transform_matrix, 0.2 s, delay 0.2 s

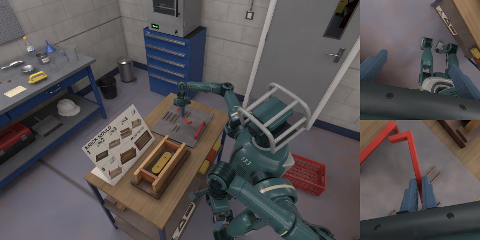R 337 -513 137, 3 41 -91, 92 36 19, 9. L 320 266 403, 0 0 -100, 0 -100 0, 110. Base. Camera 474 570 1135, -8 -72 -69, -99 11 0
right matrix: -0.400 0.916 0.026 0.337 0.841 0.355 0.409 -0.513 0.366 0.185 -0.912 0.137; gripper: 0.009
left matrix: 1.000 0.000 0.000 0.320 0.000 -1.000 0.000 0.266 0.000 0.000 -1.000 0.403; gripper: 0.110
base: 0.000 0.000 0.000

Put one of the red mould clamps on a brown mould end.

right matrix: -0.724 0.681 0.107 0.356 0.609 0.558 0.564 -0.477 0.324 0.473 -0.819 0.146; gripper: 0.000
